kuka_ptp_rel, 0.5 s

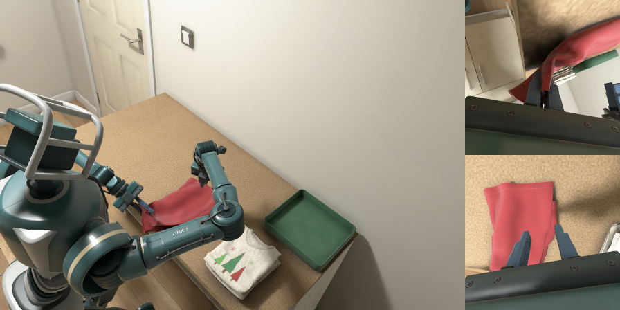R joints 99 26 -99 90 -88 78 41, 521 -77 129, 15 6 -99, 39 -92 0, 40. L joints 45 56 -82 139 -152 35 169, 316 20 48, 34 -77 -54, 85 0 53, 7. Torso joints 336. Base. Camera -94 -702 1097, 56 48 -67, 71 -70 9

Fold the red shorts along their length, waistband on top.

R: PTP_REL {A1 -6.74, A2 -7.93, A3 -0.33, A4 -21.06, A5 2.06, A6 -1.49, A7 -1.32}
L: GRIP(6.6)
